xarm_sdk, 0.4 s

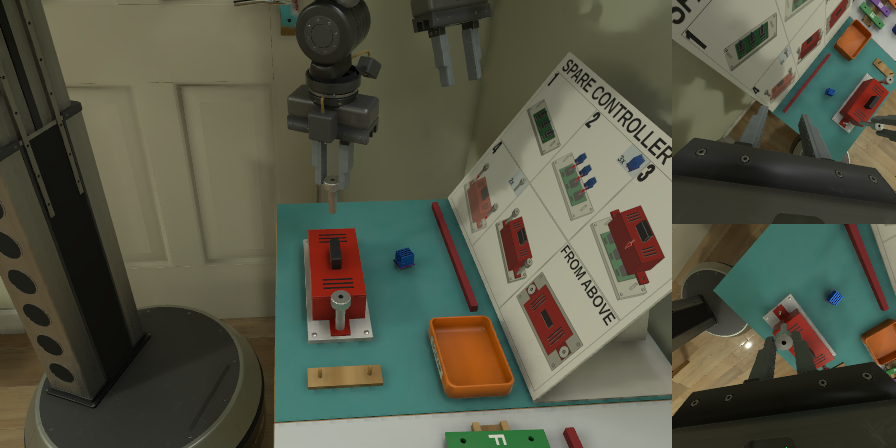R 482 -41 939, 1 0 -100, 100 -7 1, 24. L 620 155 1033, 33 -29 -90, -66 -76 1, 44. Base. Camera 683 -672 1354, -24 76 -60, 95 31 2
right.set_servo_cartesian([482.0, -40.9, 938.9, 179.7, -0.1, 86.0])
right.set_gripper_position(186)
left.set_servo_cartesian([620.3, 154.5, 1032.9, 179.7, -25.9, -40.8])
left.set_gripper_position(337)
base.move(0.0, 0.0, 0.0)

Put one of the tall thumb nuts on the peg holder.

right.set_servo_cartesian([521.7, -110.1, 947.3, 180.0, 0.2, 69.4])
right.set_gripper_position(0)
left.set_servo_cartesian([620.6, 154.2, 1032.7, 179.7, -25.8, -40.8])
